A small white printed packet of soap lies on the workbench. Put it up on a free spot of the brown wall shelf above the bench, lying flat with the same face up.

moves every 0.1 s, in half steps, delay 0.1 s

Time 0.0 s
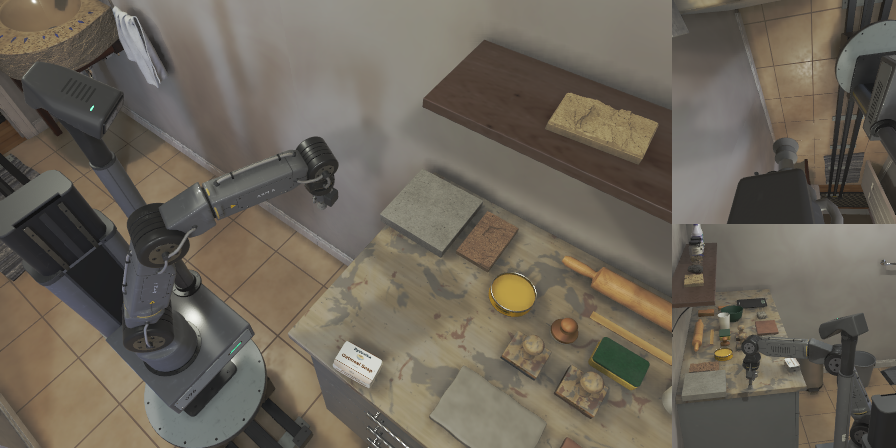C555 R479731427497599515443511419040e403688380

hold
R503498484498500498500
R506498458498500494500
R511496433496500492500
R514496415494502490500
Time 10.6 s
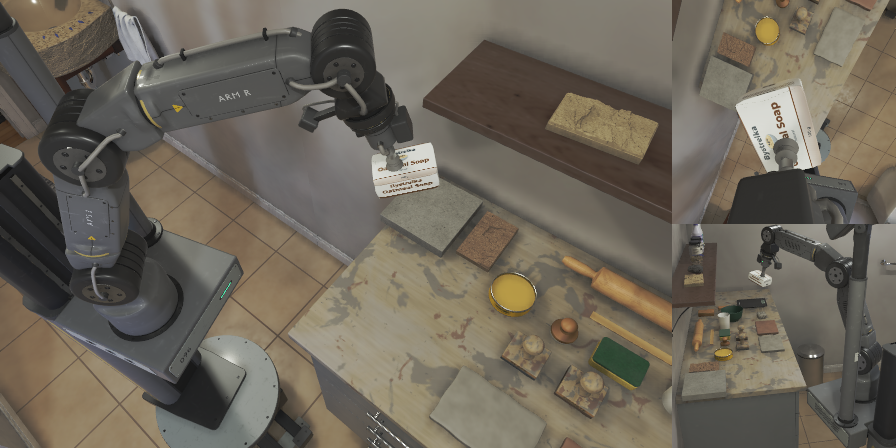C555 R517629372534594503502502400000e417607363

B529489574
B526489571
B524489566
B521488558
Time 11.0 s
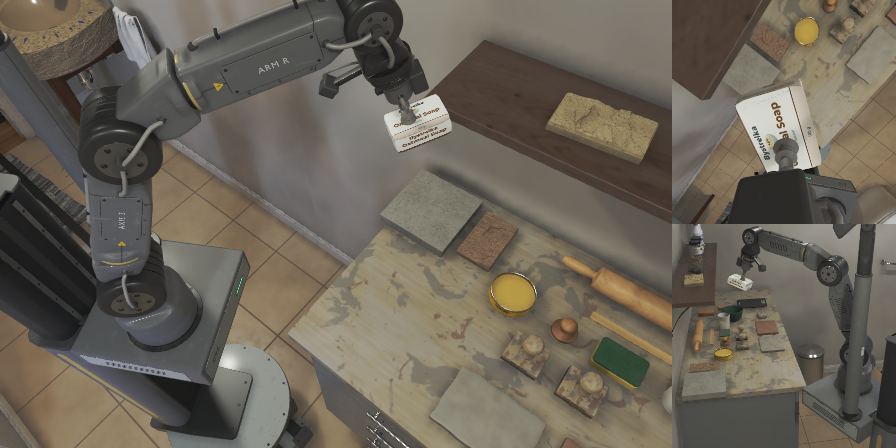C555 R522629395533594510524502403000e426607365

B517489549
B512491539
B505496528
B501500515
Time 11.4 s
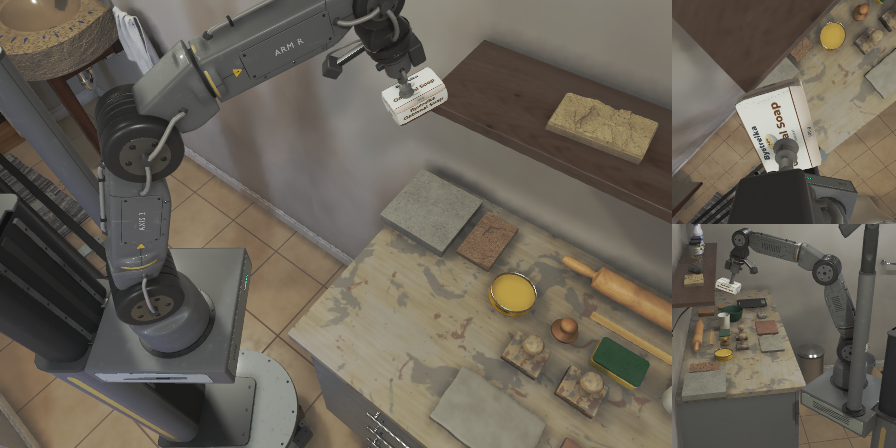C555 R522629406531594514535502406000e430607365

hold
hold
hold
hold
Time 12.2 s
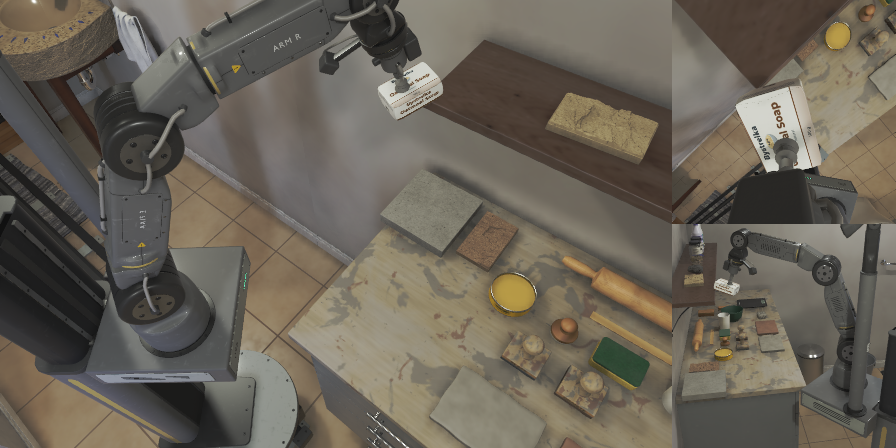C555 R522628409531594514540501408000e431608367

R539494526492472494500
R547494530492470494500
R551500532492470494500
R554506534492472494500
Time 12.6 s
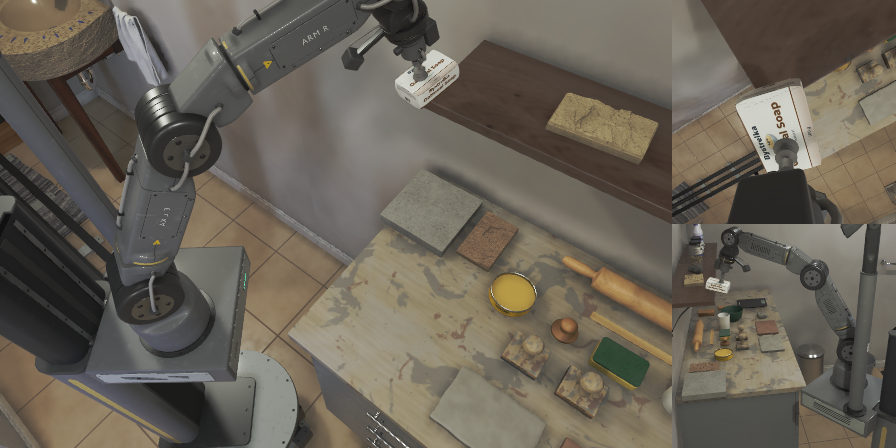C555 R532628415531594515559493419000e444615373

R543506526492472494500
R533504519494474494500
R516500507496484496500
R506500502498494498500
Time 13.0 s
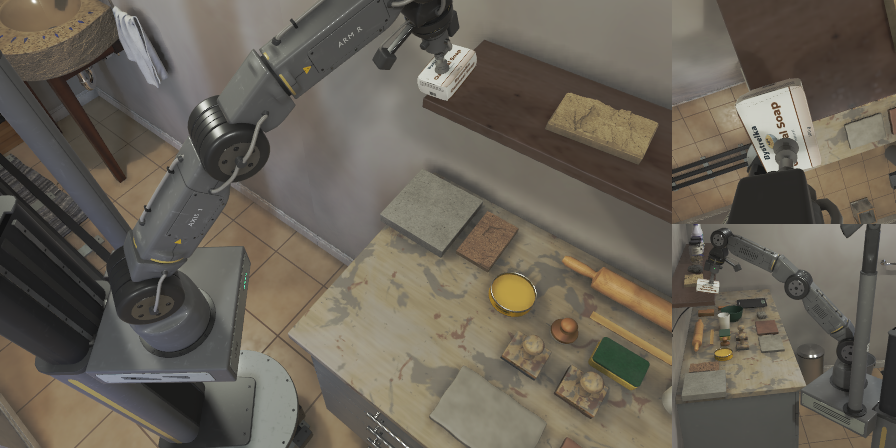C555 R539629420531594515572488432000e455625378

hold
hold
R517510511504502498500
R533518523508506494500
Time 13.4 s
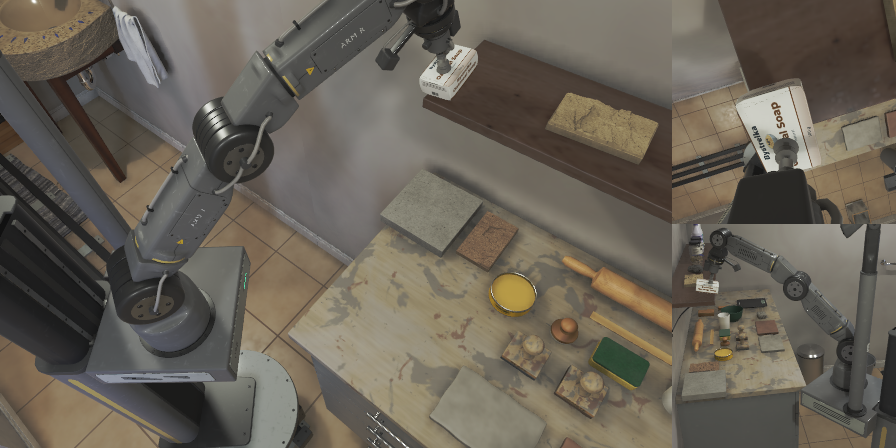C555 R540629420532593516572487432000e457626379

R533522521508504492500
R523518513506502492500
R512514507504500494500
R512518507
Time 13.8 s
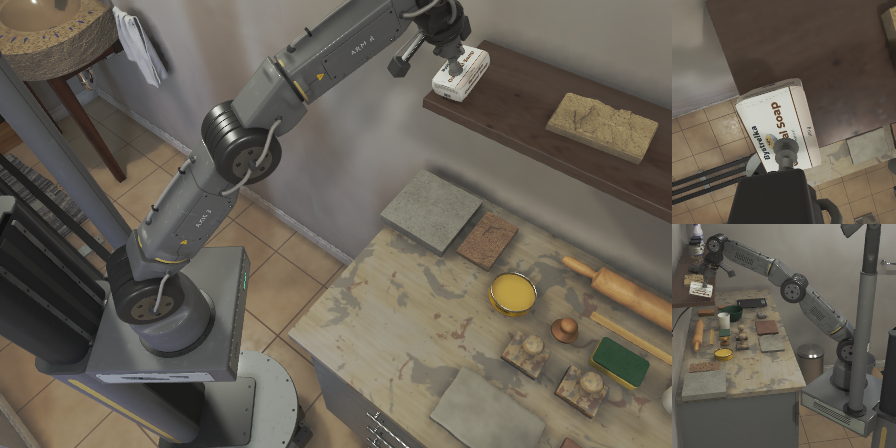C555 R546634424537591519570487430000e457627379

R514516507
R516518509
R521522511
R519522511
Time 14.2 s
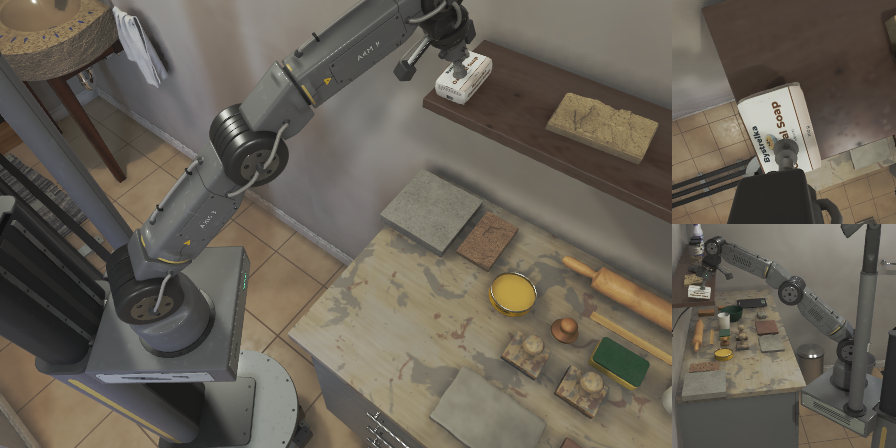C555 R549636425537591519570487430000e461632381

R512516507
R508510504500500498500
R504504502
hold
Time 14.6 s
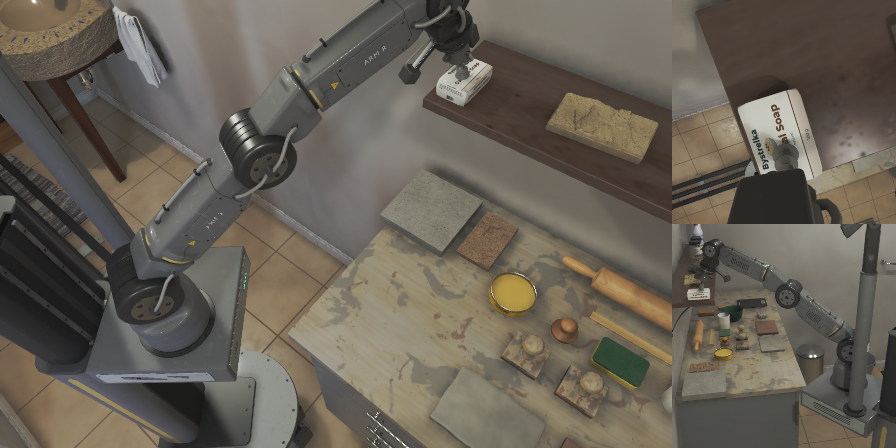C555 R550638426537591519570486430000e462634382

R504504502500500500540
R502502502
R502500502
R500494500
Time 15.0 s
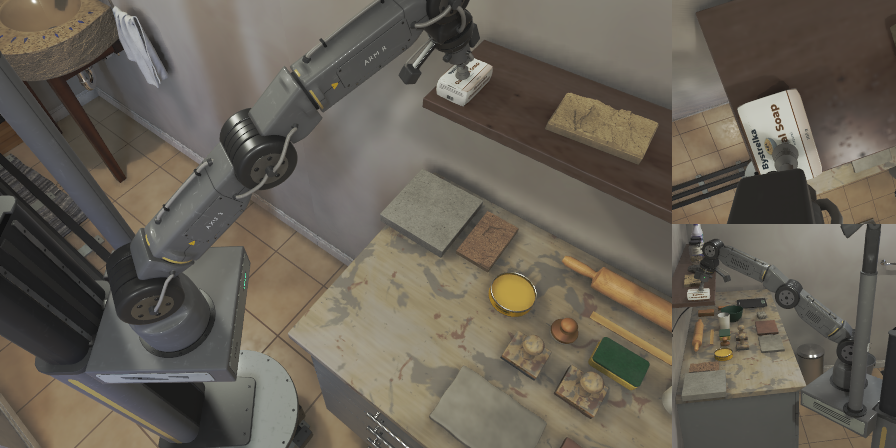C555 R550638426537591519570486430040e463635382

R496488498
R486474493
R473462487
R459462478
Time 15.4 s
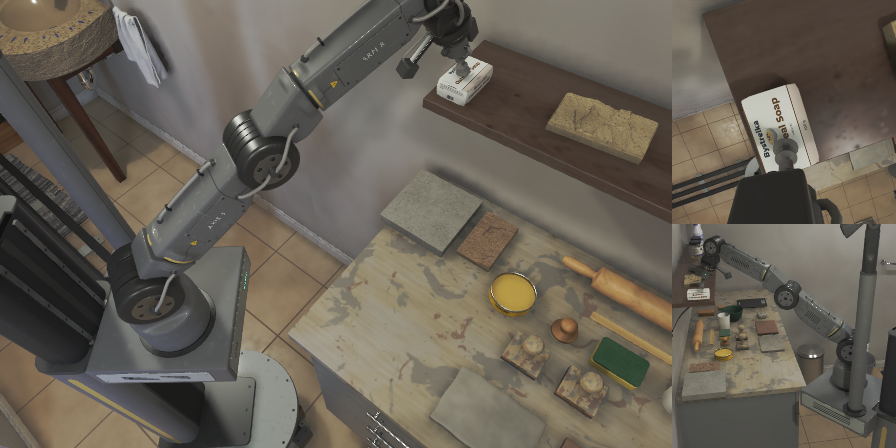C555 R547633424537591519570486430040e461633381

R451468472
R440472467498500502500
R428480461494500508500
R422486457495500512500
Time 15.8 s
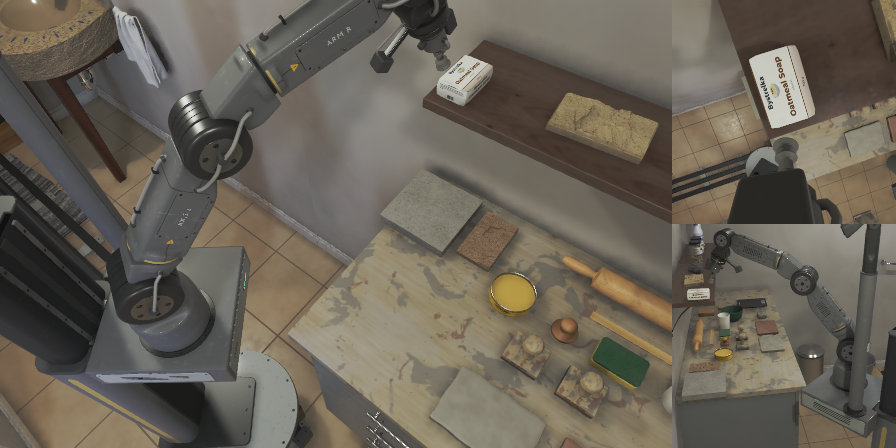C555 R534627418535592518570487430040e445616373

R430490463
R453496476
R480500491
hold
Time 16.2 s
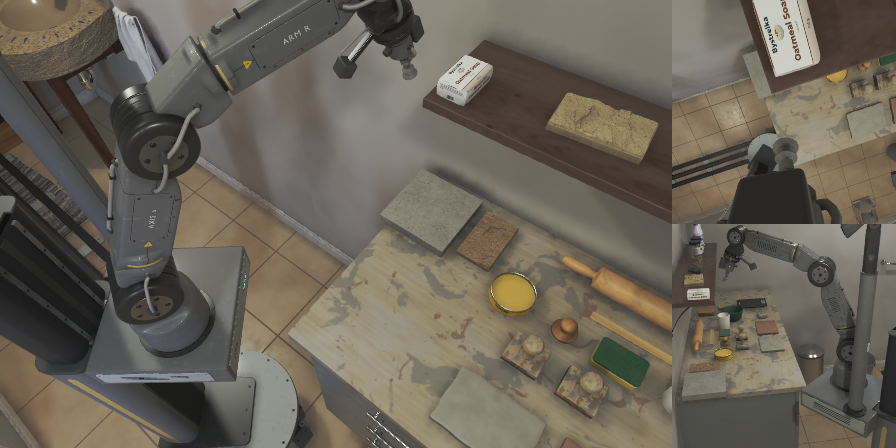C555 R523625412532593517570488430040e434609367

hold
hold
hold
hold
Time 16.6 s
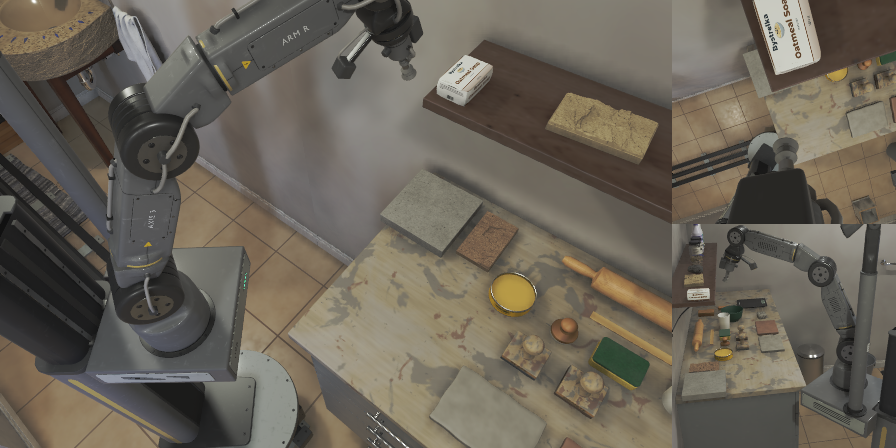C555 R523626412532593517570488430040e434609367

hold
hold
hold
hold
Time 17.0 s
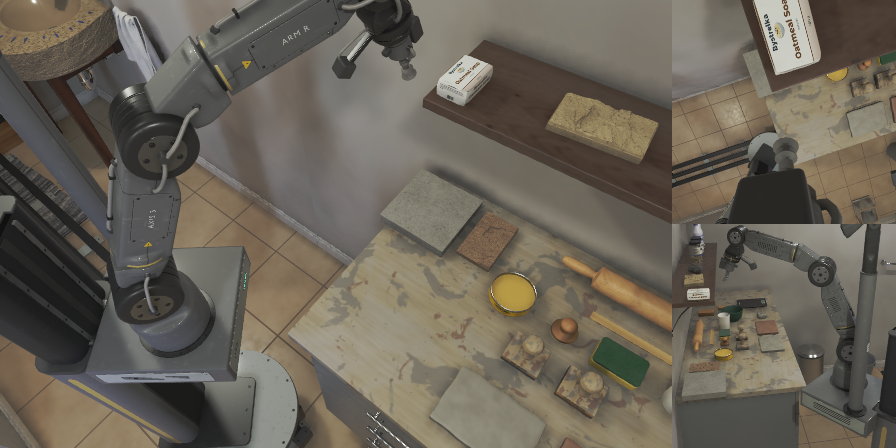C555 R523626412532593517570488430040e434609367

hold
hold
hold
hold
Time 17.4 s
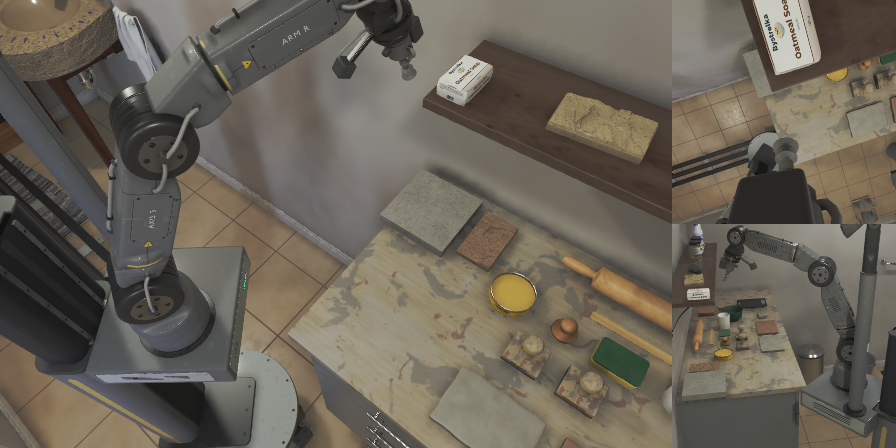C555 R523626412532593517570488430040e434609367

done
